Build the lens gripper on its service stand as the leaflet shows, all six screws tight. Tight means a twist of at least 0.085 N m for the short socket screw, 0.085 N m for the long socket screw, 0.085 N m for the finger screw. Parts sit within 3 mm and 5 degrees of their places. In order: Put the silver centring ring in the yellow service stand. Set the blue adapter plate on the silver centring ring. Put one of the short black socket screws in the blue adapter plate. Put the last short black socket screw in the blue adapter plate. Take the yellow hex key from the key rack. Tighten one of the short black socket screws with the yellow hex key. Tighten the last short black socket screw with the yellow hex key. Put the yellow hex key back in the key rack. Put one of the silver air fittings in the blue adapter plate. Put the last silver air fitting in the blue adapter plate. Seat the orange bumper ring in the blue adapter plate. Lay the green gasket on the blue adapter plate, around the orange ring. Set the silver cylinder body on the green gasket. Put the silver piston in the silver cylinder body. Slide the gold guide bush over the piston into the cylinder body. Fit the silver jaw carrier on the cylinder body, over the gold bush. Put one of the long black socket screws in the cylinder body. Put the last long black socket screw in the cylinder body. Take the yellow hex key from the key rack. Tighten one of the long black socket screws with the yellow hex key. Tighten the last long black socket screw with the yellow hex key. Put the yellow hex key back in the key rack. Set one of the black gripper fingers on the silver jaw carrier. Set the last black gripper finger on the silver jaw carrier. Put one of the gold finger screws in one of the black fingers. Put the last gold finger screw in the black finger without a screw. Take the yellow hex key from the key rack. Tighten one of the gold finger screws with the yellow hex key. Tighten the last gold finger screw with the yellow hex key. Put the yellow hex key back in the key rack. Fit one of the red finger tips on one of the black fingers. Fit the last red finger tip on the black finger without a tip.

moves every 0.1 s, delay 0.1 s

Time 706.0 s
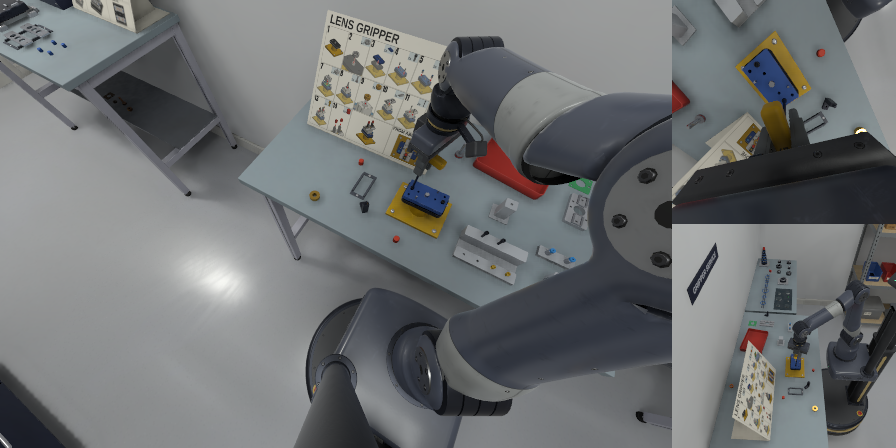C564 R553615342501600499422500437017e552524265 E530564

R500499500500500500500
hold
hold
R501497499501492501500
R501495499501482501500
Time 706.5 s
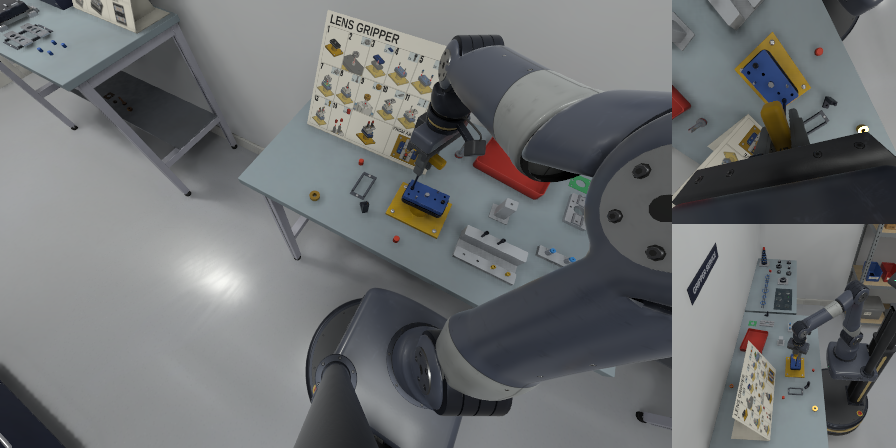C564 R553615342501600498422499438017e552525266 E530564

R500495499501465500500
R500498500500450500500
R501500500500443500500
R501500500500443500500
R500499498501443500500
